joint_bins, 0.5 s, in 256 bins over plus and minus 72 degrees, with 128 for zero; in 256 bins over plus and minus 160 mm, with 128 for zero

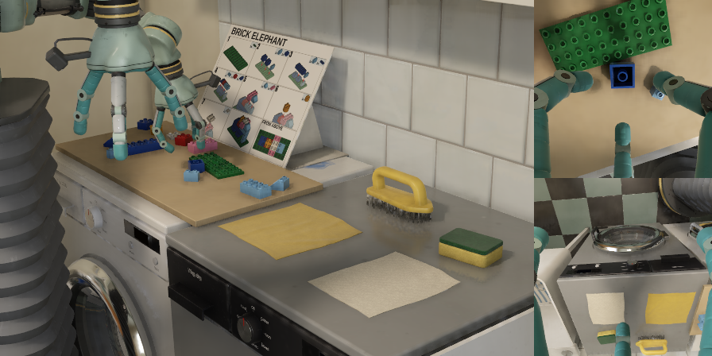R joints -23 126 26 111 -87 92 96, 400 -377 318, 0 0 -100, 0 100 0, 142, tips 0 -82 147, 71 41 147, -71 41 147. L joints 85 63 -100 122 -137 89 -13, 443 316 89, 20 3 -98, 64 -77 10, 67, tips 0 41 147, 36 -20 147, -36 -21 147. Torso joints 430. Base. Camera 554 -1562 664, 3 94 -34, 100 -4 -3

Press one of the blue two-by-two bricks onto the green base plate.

128 128 128 128 128 128 128 255 128 128 128 128 128 128 128 128 128 127 123 130 114 132 125 123 120 128 128 128 128 128 128 128 128 128 128 128 128 128
